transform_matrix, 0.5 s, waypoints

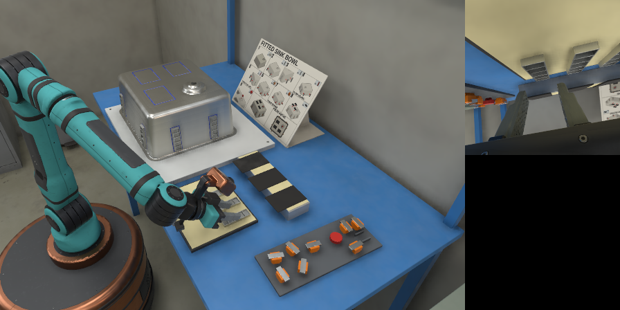R 350 -615 37, 80 -20 -56, 25 97 0, 41. Base. Camera -126 -1105 794, 55 56 -63, 71 -70 0
matrix: -0.543 0.247 0.803 0.350 0.140 0.969 -0.204 -0.615 -0.828 0.002 -0.560 0.037; gripper: 0.041
base: 0.000 0.000 0.000

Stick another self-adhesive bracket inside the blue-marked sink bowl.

matrix: -0.544 0.249 0.801 0.358 0.140 0.969 -0.206 -0.617 -0.827 0.000 -0.562 0.010
